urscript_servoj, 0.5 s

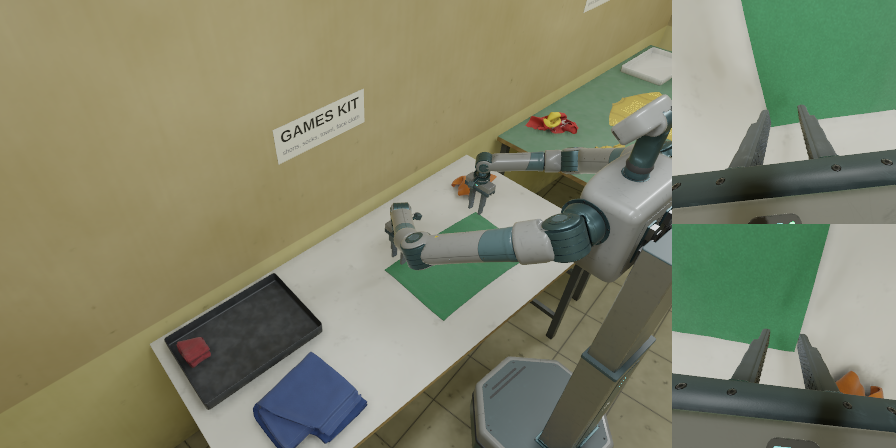R joints 50 25 -66 66 55 -80 -54, 674 -215 76, 1 0 -100, 100 2 1, 42. L joints 59 29 -84 65 68 -70 -52, 679 247 78, 1 0 -100, -100 1 -1, 42. Torso joints 945. Base. Camera -313 1221 1625, 59 -40 -70, -61 -79 -6
servoj([0.8790, 0.4311, -1.1559, 1.1568, 0.9611, -1.3876, -0.9405]) # right
rq_move(171) # right
servoj([1.0308, 0.5047, -1.4634, 1.1344, 1.1946, -1.2238, -0.9136]) # left
rq_move(172) # left
set_torso([0.945])
set_base([0.000, 0.000, 0.0000])

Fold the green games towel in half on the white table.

servoj([0.9174, 0.3034, -1.1517, 0.8451, 0.9973, -1.3427, -1.0820]) # right
servoj([1.0260, 0.3623, -1.4418, 0.8137, 1.2614, -1.2178, -1.0856]) # left
set_base([0.000, 0.000, -0.0001])
